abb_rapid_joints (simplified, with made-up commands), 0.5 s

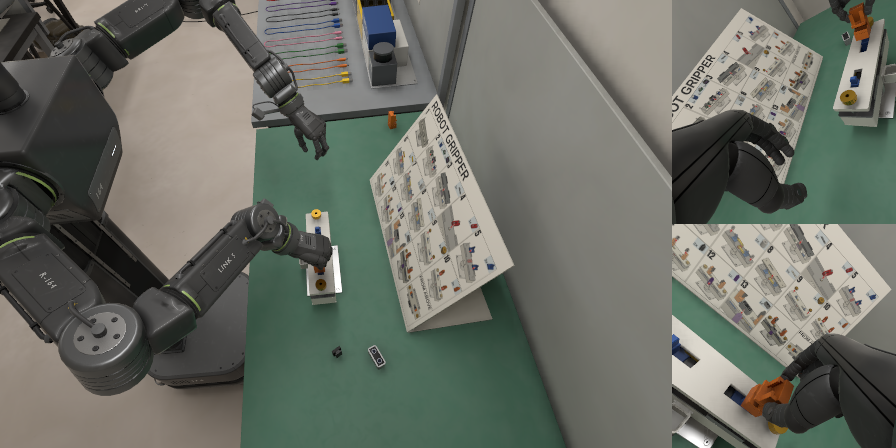R joints 88 49 -104 109 47 -61 74, 554 -181 170, 0 -1 -100, 100 1 0, 11, tips 14 23 104, 14 55 105, 5 38 52, -8 36 47, -18 35 43. L joints 106 42 -123 103 78 -32 31, 555 120 201, 0 0 -100, -79 62 0, 28, tips 13 -19 104, 20 -60 105, 5 -59 105, -8 -34 55, -18 -33 50. Torso joints 799. Base. Camera 614 -592 912, -2 56 -83, 100 -7 -7
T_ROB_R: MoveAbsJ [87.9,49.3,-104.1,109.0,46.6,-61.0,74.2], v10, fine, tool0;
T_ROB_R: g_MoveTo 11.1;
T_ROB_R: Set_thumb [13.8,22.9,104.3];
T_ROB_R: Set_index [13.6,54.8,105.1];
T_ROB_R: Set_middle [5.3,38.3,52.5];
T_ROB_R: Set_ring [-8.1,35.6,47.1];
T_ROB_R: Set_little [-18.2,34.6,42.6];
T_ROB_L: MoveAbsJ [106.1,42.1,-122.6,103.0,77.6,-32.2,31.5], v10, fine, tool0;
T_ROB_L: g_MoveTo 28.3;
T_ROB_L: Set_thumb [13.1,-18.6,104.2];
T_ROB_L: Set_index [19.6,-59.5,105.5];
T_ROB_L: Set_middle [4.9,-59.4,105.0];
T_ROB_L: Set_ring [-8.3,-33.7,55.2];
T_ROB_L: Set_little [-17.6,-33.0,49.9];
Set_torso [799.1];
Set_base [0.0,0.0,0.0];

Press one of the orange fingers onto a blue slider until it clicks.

T_ROB_R: MoveAbsJ [87.4,49.3,-104.2,108.7,46.2,-60.5,74.2], v10, fine, tool0;
T_ROB_R: g_MoveTo 0.0;
T_ROB_R: Set_thumb [14.8,33.0,102.0];
T_ROB_R: Set_index [14.6,45.7,102.6];
T_ROB_R: Set_middle [5.3,38.3,52.4];
T_ROB_R: Set_ring [-8.2,34.8,47.7];
T_ROB_R: Set_little [-17.9,34.7,42.5];
T_ROB_L: g_MoveTo 28.6;
T_ROB_L: Set_thumb [13.2,-18.9,104.3];
T_ROB_L: Set_middle [4.9,-59.3,105.0];
T_ROB_L: Set_ring [-8.3,-33.6,55.3];
T_ROB_L: Set_little [-17.3,-33.0,49.9];
